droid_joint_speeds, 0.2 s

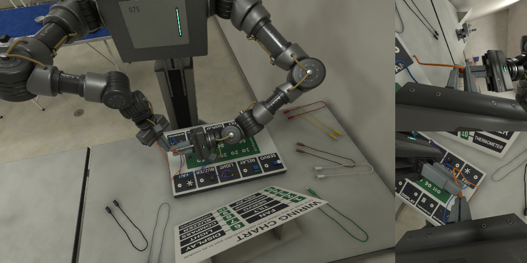R joints 97 13 -113 116 -49 -21 -48, 470 -6 179, 24 35 -91, 82 -58 0, 2. L joints 65 40 -107 102 10 18 -59, 489 25 185, 11 -98 -16, -46 -20 87, 13. Torso joints 794. Base. Camera 862 130 831, -57 -2 -82, 5 100 -6

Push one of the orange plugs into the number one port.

[0.00, 0.00, 0.00, 0.00, 0.00, 0.00, 0.00, 1.00, 0.00, 0.00, 0.00, 0.00, 0.00, 0.00, 0.00, 1.00, 0.000, 0.000, 0.000, 0.00]
